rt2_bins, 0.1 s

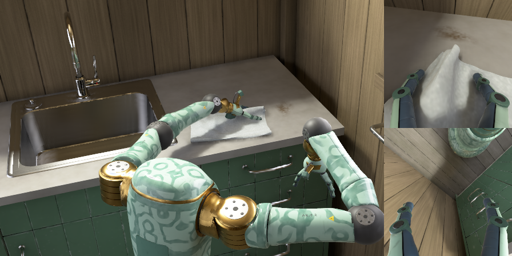R 303 -258 986, 0 0 -100, 0 100 0, 83, tips 0 -50 96, 0 49 97. L 691 93 919, 71 -53 -46, -60 -80 -1, 61, tips 0 37 97, 0 -35 99. Camera -764 -604 1856, 71 47 -52, 51 -86 -7

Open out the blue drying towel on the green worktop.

0 128 128 128 128 128 128 0 128 128 128 128 128 128 126 128 135 130 132 132 61 128 127 127 128 128 127
